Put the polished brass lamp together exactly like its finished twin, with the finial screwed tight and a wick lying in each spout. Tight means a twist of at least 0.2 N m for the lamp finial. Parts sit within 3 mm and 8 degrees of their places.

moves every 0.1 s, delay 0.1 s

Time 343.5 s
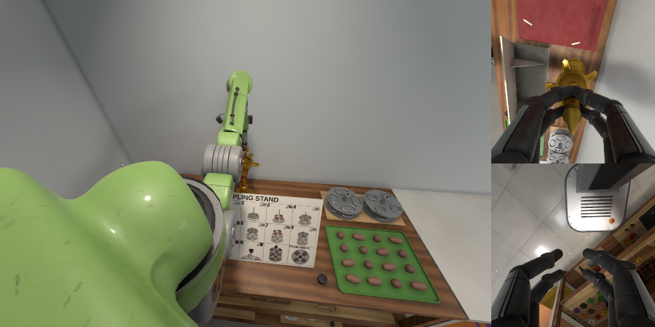C542 R559712221500600500436500577029t518477647i518523646m482523646r482477647e511634163 L495623416500600500497500600000t518504645i518495645m482483646r482515646e486584344 E550542

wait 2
Lt500479486i500532477m500537479r500464478
Lt500495495i500513491m500520491r500481491
Lt500515501i500488500m500499499r500503499
Lt500521502i500477502m500491501r500511501
Lm500490501r500512501
Lm500490501r500512501
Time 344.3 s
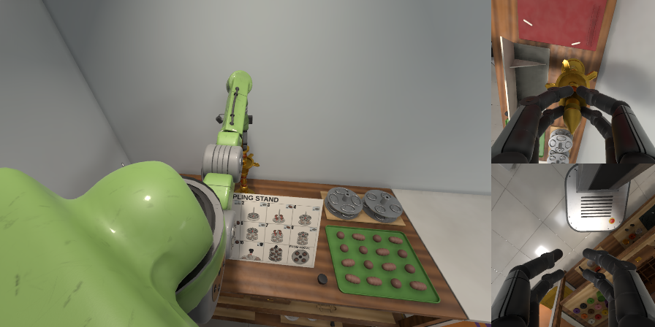C542 R559712221500600500436500577029t518477647i518523646m482523646r482477647e511634163 L495622416500600500497500600013t518517645i518487644m482480646r482519646e486584344 E550542

Lm500496500r500504500
Lm500499500
L502498497501490500500t500501500m500501500r500498500
L503498493501473500500m500501500
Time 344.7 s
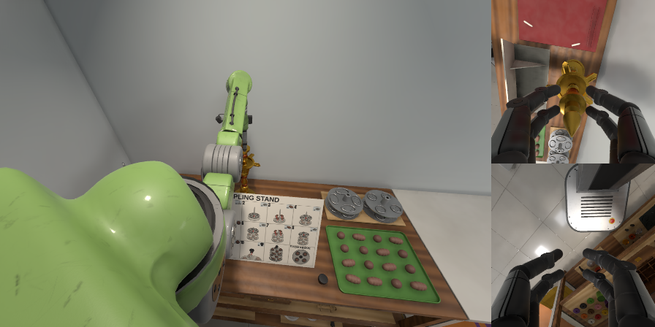C542 R560712221500600500436500577029t518477647i518523646m482523646r482477647e512635163 L495622417500600500497500600037t518526647i518473646m482472647r482528646e487584344 E550542

L503498490500460500500m500501500
L503498489500455500500e501496492
L503498490500454499500e501500494
L502499492500454499500e501501497
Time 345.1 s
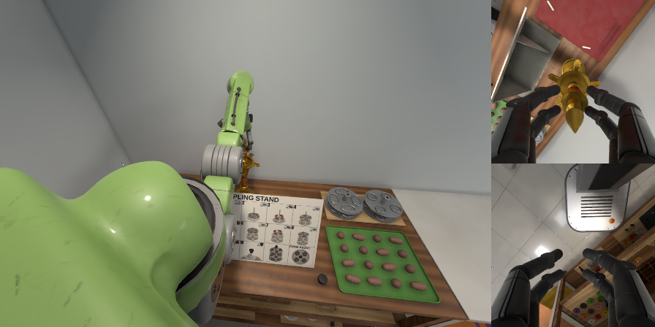C542 R560712221500600500436500577029t518477647i518523646m482523646r482477647e511635163 L496622414500600501450499586038t518527647i518473646m482473647r482527647e487582340 E550542

Re500501500 L502499495499455500500e500498497
L501499497499455500500e501498499
L500498498500465500500
L500498499500482500500
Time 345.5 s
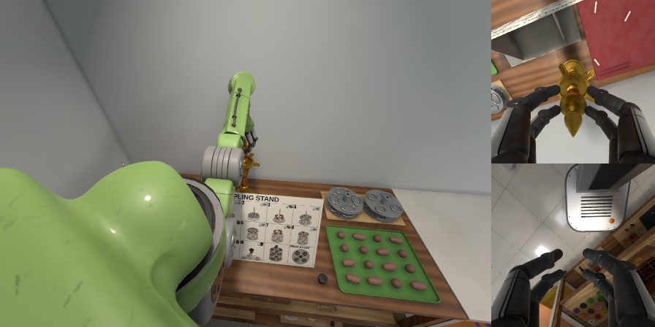C542 R560711222500600500436500577029t518477647i518523646m482523646r482477647e511635163 L497622412500600500407500537038t518527647i518473646m482473647r482527647e487582339 E550542

L500499498
hold
hold
L501499498t500495500i500504500m500505500r500495500
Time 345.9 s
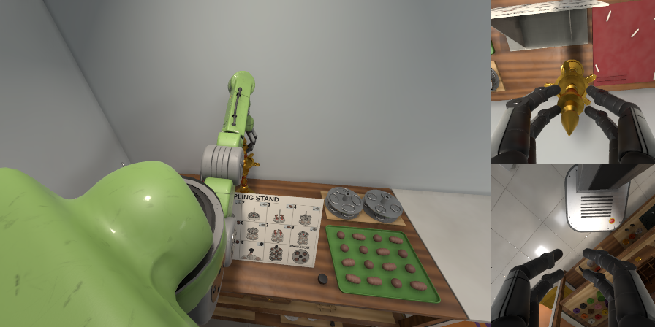C542 R560711221500600500436500577029t518477647i518523646m482523646r482477647e511635163 L497621412500600500402500522038t518527647i518473646m482473647r482527647e487581339 E550542

L502500498
Lt500495500i500504500m500505500r500495500
Lt500495500i500504500m500505500r500495500
Lt500495500i500504500m500505500r500495500
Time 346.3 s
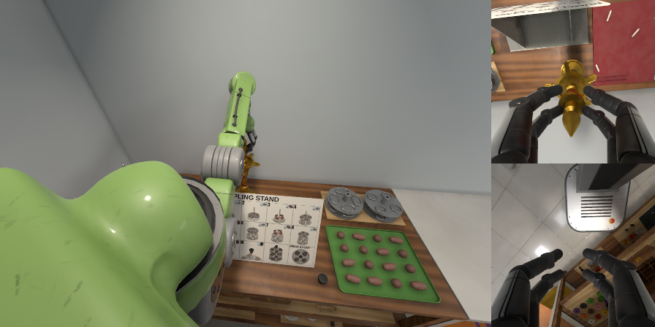C542 R560711221500600500436500577029t518477647i518523646m482523646r482477647e511635163 L498622412500600500402500522029t518522646i518477646m482478647r482522647e487581339 E550542

L500499498500502500500t500495500i500504500m500505500r500495500
L498499499500511500500t500495500i500504500m500500499r500495500
L496499500501520500500t500495500i500504500m500499499r500499500
L497499499501516500500t500495500i500504500r500500499
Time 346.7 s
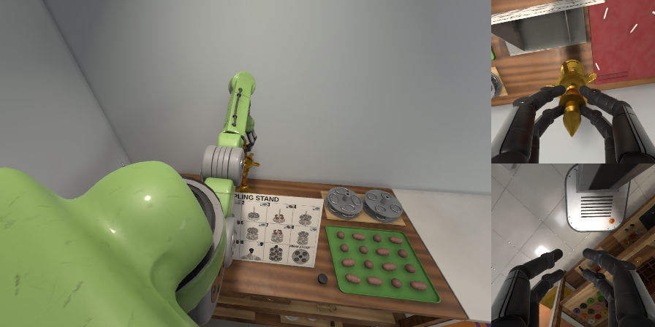C542 R559711222500600500436500577029t518477647i518523646m482523646r482477647e511635163 L497622412500600500405500532018t518515647i518481646m482479647r482518647e487581339 E550542

L499499498500507500500t500495500i500504500
Lt500495500i500504500
Lt500495500i500504500
Lt500495500i500504500m500499500r500501500
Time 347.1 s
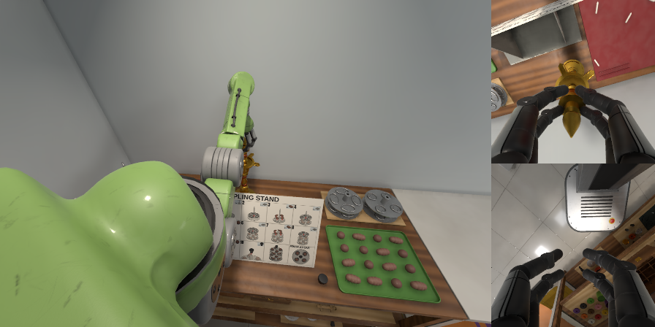C542 R560711221500600500436500577029t518477647i518523646m482523646r482477647e511635163 L497622412500600500409500542007t518509647i518486646m482478646r482519646e487582339 E550542

Lt500496500i500504500
Li500504500
Li500504500
Li500504500
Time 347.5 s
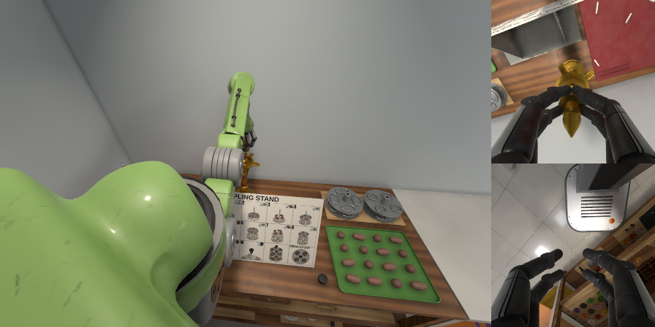C542 R560711221500600500436500577029t518477647i518523646m482523646r482477647e511635163 L497622412500600500409500542000t518505647i518490647m482477646r482520646e487582339 E550542

Li500505500
L500499498500501500500t500498499i500503499m500503500r500498500
L498499499500509500500t500488494i500516492m500516495r500484494
L497498500500517500500t500499499i500504499m500504500r500496500
L497498499500514500500t500496498i500507497m500506498r500495498
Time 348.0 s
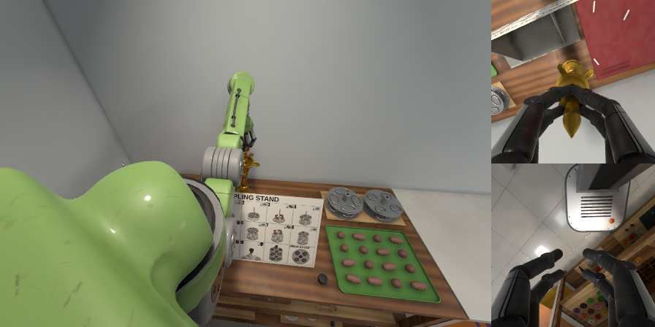C542 R560711221500600500436500577029t518477647i518523646m482523646r482477647e511635163 L496622412500600500413500550000t518504646i518493646m482480646r482517646e487583340 E550542

Lt500485492i500523488m500522491r500479491
L500499498t500474484i500536475m500537480r500464480
Lt500471480i500540469m500541475r500460475
Lm500541476
hold
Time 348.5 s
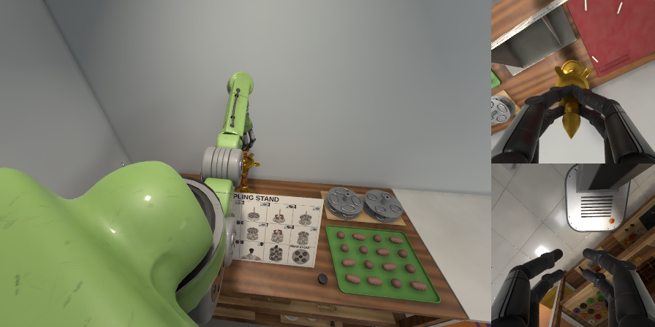C542 R560711221500600500436500577029t518477647i518523646m482523646r482477647e511635163 L496622412500600500418500557000t518503646i518494646m482481645r482516645e487583340 E550542

L499498499501505499500
L498498500501514499500
L497498500500516500500r500461476
L498498499500510500500
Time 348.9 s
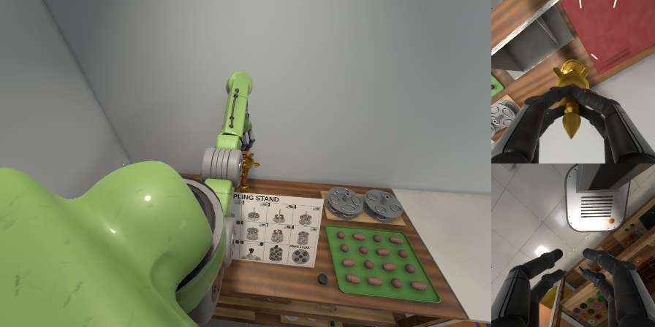C542 R560711221500600500436500577029t518477647i518523646m482523646r482477647e511635163 L496622413500600500425500566000t518503645i518494646m482481645r482516645e486584340 E550542

hold
hold
L499498499501511500500
L498498500500519500500
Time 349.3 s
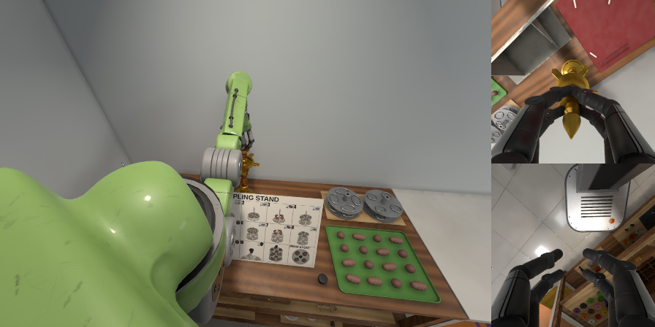C542 R559711221500600500436500577029t518477647i518523646m482523646r482477647e511635163 L495622413500600500429500571000t518503645i518494646m482481645r482516645e486584340 E550542

L498498500500515500500e500498502
Lm500539477
Lr500462476
L502498499
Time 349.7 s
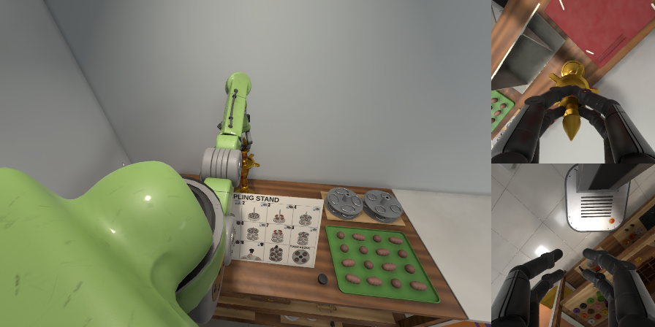C542 R560712222500600500436500577029t518477647i518523646m482523646r482477647e512635163 L495623414500600500442500582000t518503645i518494646m482482645r482515645e486585341 E550542

Lt500473481i500539470
Lt500484489i500528481m500529485r500472485
Lt500506498i500502495m500509496r500493496
Lt500520501i500482500m500493501r500510501
Lt500522502i500478502m500491501r500512501
Lt500517502m500490501r500512501
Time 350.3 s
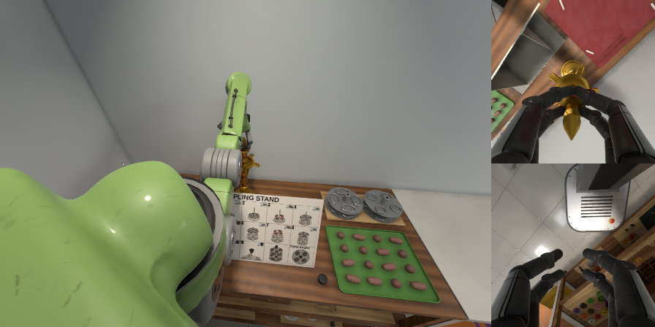C542 R560712222500600500436500577029t518477647i518523646m482523646r482477647e512635163 L495622414500600500442500582002t518510644i518492643m482480645r482518645e486585341 E550542

Lm500494501r500507501
Li500497500m500499500r500502500
L500498498500498500500m500501500r500499500
L502498497500490500500
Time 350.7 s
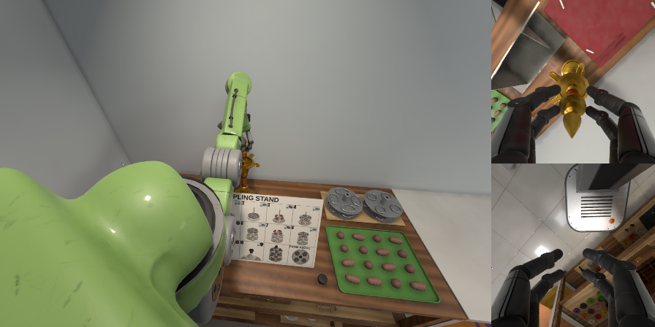C542 R560712221500600500436500577029t518477647i518523646m482523646r482477647e511635163 L495622414500600500442500582037t518527647i518473647m482472647r482528646e486585341 E550542

L505498496500481500500
L507498496500477500500
L507499496500476500500
L505499496500475500500
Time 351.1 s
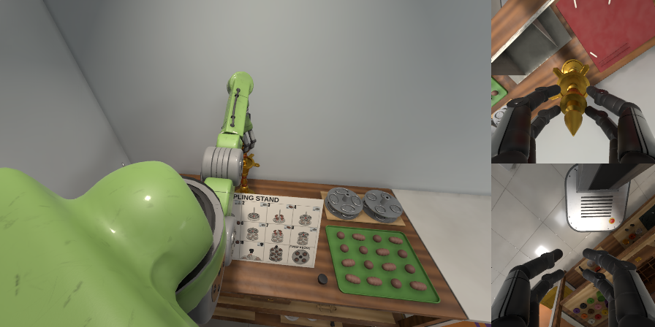C542 R560712221500600500436500577029t518477647i518523646m482523646r482477647e511635163 L497622413500600500426500567038t518527647i518473646m482473647r482527646e487583340 E550542

L503499497500475500500e502500499
L502498498500476500500
L501498498500478500500
L500498498501486500500e500499499
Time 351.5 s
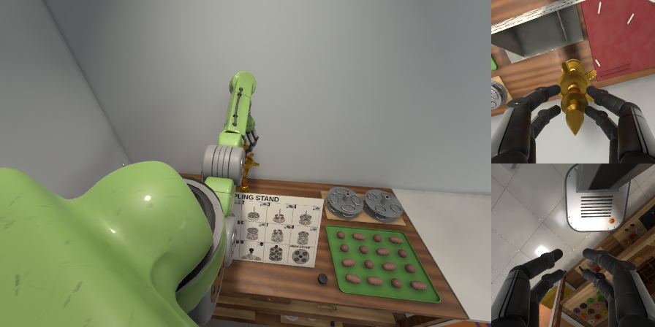C542 R559711221500600500436500577029t518477647i518523646m482523646r482477647e511635163 L498621413500600500407500536038t518527647i518473646m482473647r482527646e488581339 E550542

hold
L500499498500499500500
hold
hold
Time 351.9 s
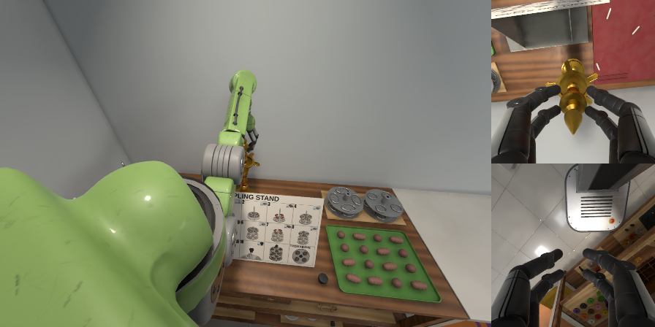C542 R560710221500600500436500577029t518477647i518523646m482523646r482477647e511634163 L498621413500600500403500524038t518527647i518473646m482473647r482527646e488580339 E550542

L499499498t500497500i500502500m500503500r500498500
L498500497t500495500i500505500m500505500r500496500
Lr500496500
Lt500495500i500505500m500505500r500496500
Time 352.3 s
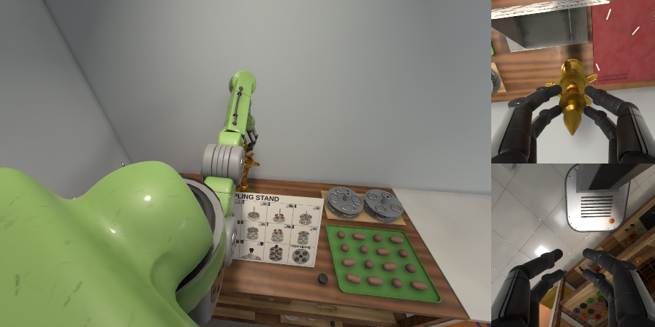C542 R560711221500600500436500577029t518477647i518523646m482523646r482477647e511634163 L498621412500600500403500524031t518523646i518476646m482476646r482525646e488580339 E550542

Lt500495500i500505500m500505500r500496500
L500499499500502500500t500495500i500505500m500505500r500496500
L498499499500512500500t500495500i500505500m500501500r500496500
L496499499500520500500t500495500i500505500m500499500r500496500
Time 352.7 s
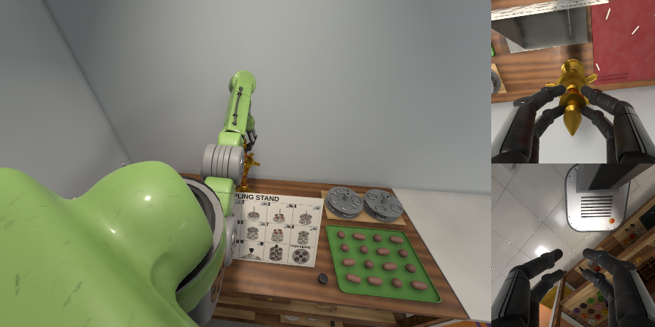C542 R560711222500600500436500577029t518477647i518523646m482523646r482477647e511634163 L498621412500600500404500527020t518518646i518482646m482480647r482520646e487580339 E550542

L497499499500516500500t500495500i500505500r500495500
Lt500495500i500505500r500501500
Lt500495500i500505500r500501500
Lt500495500i500505500
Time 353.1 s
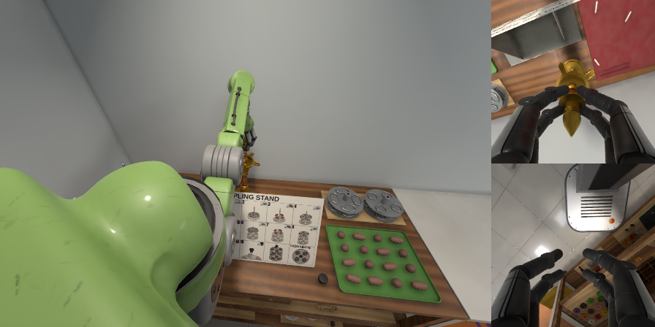C542 R560711221500600500436500577029t518477647i518523646m482523646r482477647e511634163 L497621413500600500410500544008t518511646i518487647m482478647r482519647e487581340 E550542

Lt500495500i500505500
Lt500495500i500505500
Li500505500
Lt500497498i500505497m500506498r500494498
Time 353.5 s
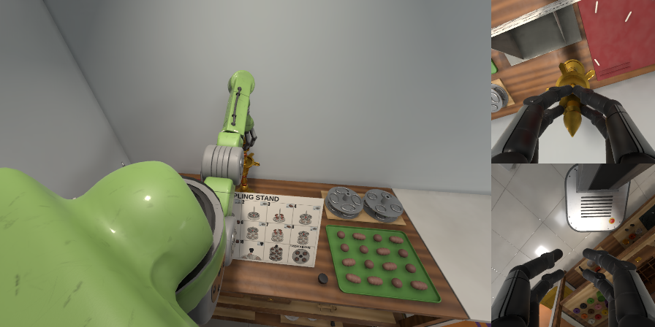C542 R560711221500600500436500577029t518477647i518523646m482523646r482477647e511634163 L497621413500600500410500544000t518506647i518492647m482478647r482520647e487581340 E550542

L499498499500503500500t500487493i500519490m500522492r500479492
L498498499500512500500t500477486i500533478m500535482r500465482
L498498499501517500500t500471481i500540470m500543474r500458474
L498498499501512500500r500458474
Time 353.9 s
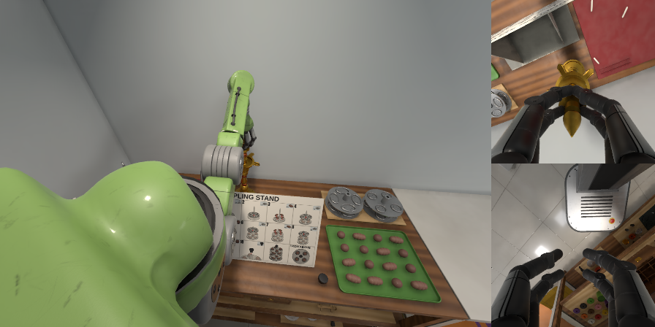C542 R560711221500600500436500577029t518477647i518523646m482523646r482477647e511634163 L497621413500600500415500553000t518504646i518494646m482481646r482517646e487581340 E550542

hold
hold
L498498499500510500500
L498498500500518500500
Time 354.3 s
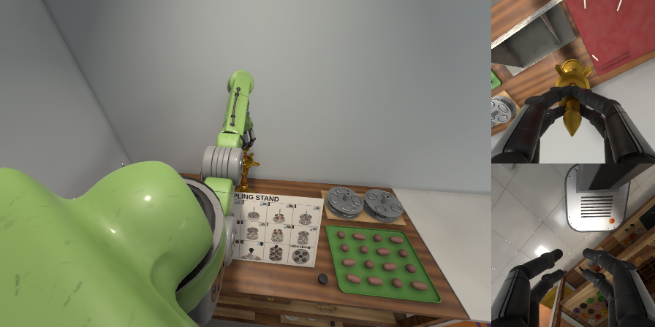C542 R559711221500600500436500577029t518477647i518523646m482523646r482477647e511634163 L496621413500600500420500559000t518503645i518494646m482482646r482517646e487582340 E550542

L498498500500514500500
hold
L500498498501502500500
L500498498
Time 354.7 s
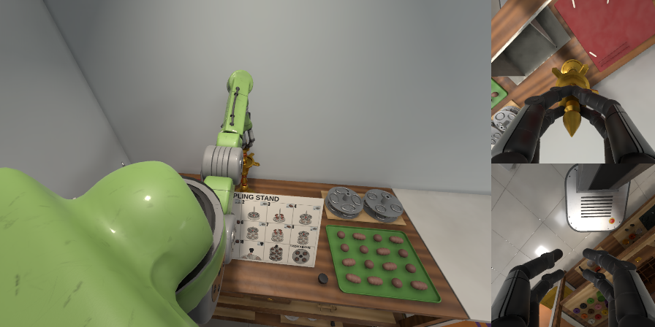C542 R560711221500600500436500577029t518477647i518523646m482523646r482477647e511634163 L496621414500600500430500571000t518503645i518494646m482482646r482516646e487583341 E550542

hold
L500498499500502500500
L499498499500510500500
L498498500500518500500e499497501
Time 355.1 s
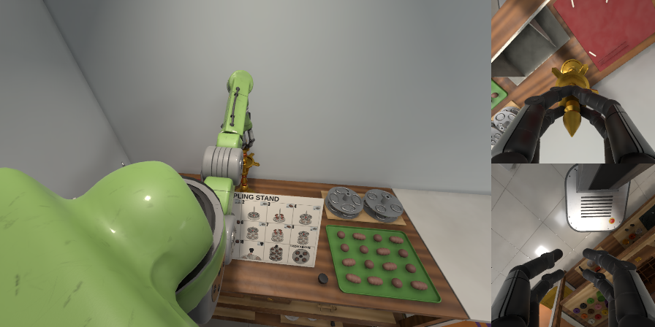C542 R560711221500600500436500577029t518477647i518523646m482523646r482477647e511634163 L496621414500600500431500573000t518503645i518494646m482482646r482516646e487583341 E550542

L498498500500514500500
L499498499500506500500
hold
hold
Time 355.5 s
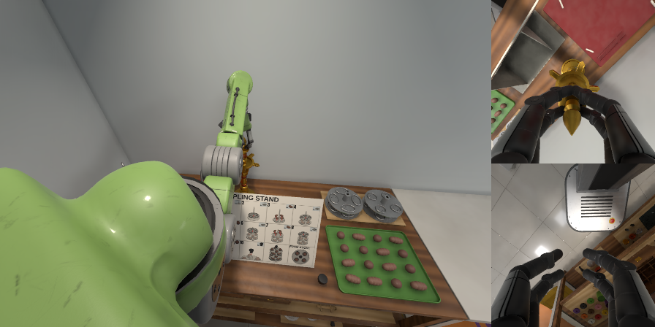C542 R559711221500600500436500577029t518477647i518523646m482523646r482477647e511634163 L495622414500600500443500582000t518503645i518494646m482482646r482516646e486583341 E550542

Lt500474482i500538471m500541475r500460475
Lt500484489i500527482m500531484r500470484
Lt500506498i500501496m500510496r500492496
Lt500521501i500481500m500493500r500509500
Lt500521502i500478502m500491501r500511501
Lm500490501r500512501
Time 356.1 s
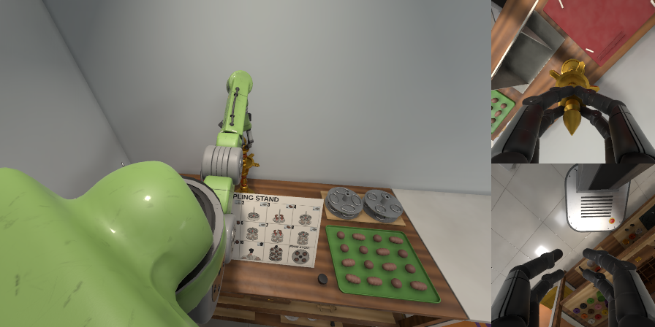C542 R559711221500600500436500577029t518477647i518523646m482523646r482477647e511634163 L496622414500600500443500583002t518511644i518492644m482480646r482518646e486583341 E550542

Lm500494501r500506501
Lt500502500m500498500
L501499498500499500500m500501500r500499500
L502499496500490500500
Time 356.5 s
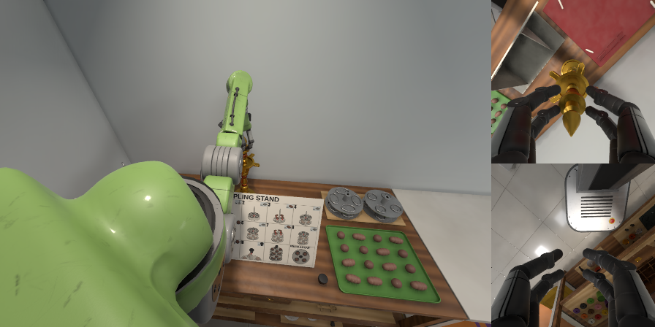C542 R560711221500600500436500577029t518477647i518523646m482523646r482477647e512635163 L496622414500600500443500582037t518527647i518473647m482472647r482528647e487583342 E550542

L503499495501480500500
L504498494501475500500
L504498494500475500500
L503498494500475500500e501498497
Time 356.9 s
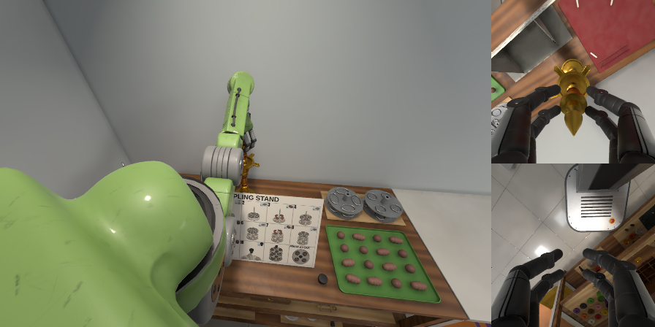C542 R560711221500600500436500577029t518477647i518523646m482523646r482477647e511635163 L497622413500600501423499564037t518527647i518473647m482473647r482527647e487582340 E550542

L502498496500475500500e500500498
L501499497500475499500e500501499
L500499498500476499500
L499499498500485500500
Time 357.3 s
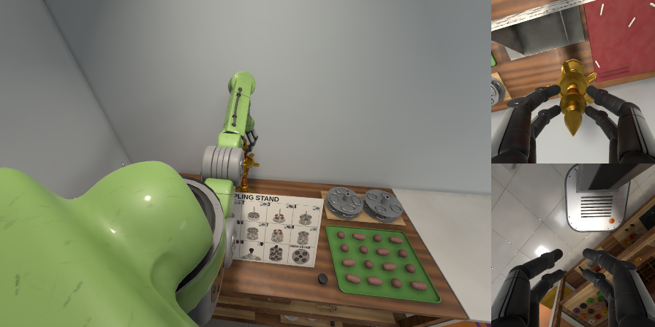C542 R559711221500600500436500577029t518477647i518523646m482523646r482477647e511634163 L498621412500600501405500532037t518527647i518473647m482473647r482527647e487581339 E550542

hold
hold
L501499498500500500500
hold
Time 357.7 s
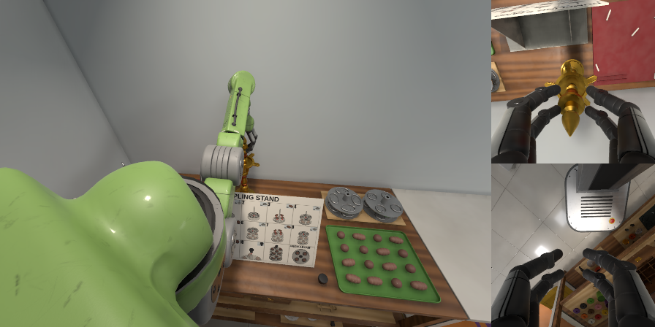C542 R560711221500600500436500577029t518477647i518523646m482523646r482477647e511635163 L497621412500600500403500523037t518527647i518473647m482473647r482527647e487581338 E550542

hold
L501499499t500497500i500503500m500503500r500497500
Lt500495500i500505500m500505500r500495500
L501499499t500495500i500505500m500505500r500495500
Lt500495500i500505500m500505500r500495500
